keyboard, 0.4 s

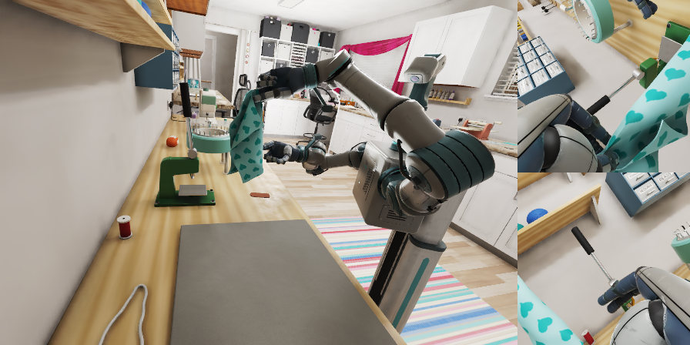R 62 234 735, -50 15 -85, -86 -22 46, 60, tips 15 10 122, 24 86 123, 6 85 123, -8 31 78, -18 32 71. L -4 47 621, -79 29 -55, 51 -20 -84, 0, tips 17 -43 122, 24 -60 122, 6 -54 124, -8 -29 64, -17 -31 56. Camera 431, 4 37 93, 99 -11 0

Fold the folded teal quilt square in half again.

R> f1 s3 i3 e3 L> a6 f1 w3 i3 q12 j1
